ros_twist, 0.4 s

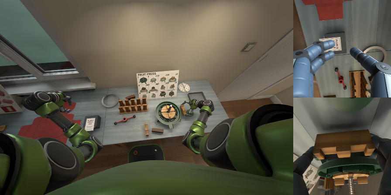R 455 -412 63, -1 48 -88, -100 -1 0, 98, tips 0 -55 145, 12 60 147, -12 60 147. L 457 519 315, 3 17 -99, 99 -17 0, 29, tips 0 24 145, 12 -23 146, -12 -22 147. Base. Head -6 59. Camera 101 -7 950, 51 -5 -86, -10 -99 0

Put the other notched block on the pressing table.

right_twist: {linear: {x: -0.003, y: 0.000, z: -0.024}, angular: {x: 0.00, y: 0.00, z: 0.00}}
right_gripper: {position: 0.083}
right_thumb: {thumb_x: 0.000, thumb_y: 0.000, thumb_z: 0.000}
right_index: {index_x: 0.000, index_y: 0.000, index_z: 0.000}
right_middle: {middle_x: 0.000, middle_y: 0.000, middle_z: 0.000}
left_twist: {linear: {x: 0.000, y: 0.000, z: 0.000}, angular: {x: 0.00, y: 0.00, z: 0.00}}
left_gripper: {position: 0.029}
left_thumb: {thumb_x: 0.000, thumb_y: 0.000, thumb_z: 0.000}
left_index: {index_x: 0.000, index_y: 0.000, index_z: 0.000}
left_middle: {middle_x: 0.000, middle_y: 0.000, middle_z: 0.000}
cmd_vel: {linear: {x: 0.000, y: 0.000}, angular: {z: 0.000}}
head: {pan: 0.00, tilt: 0.00}
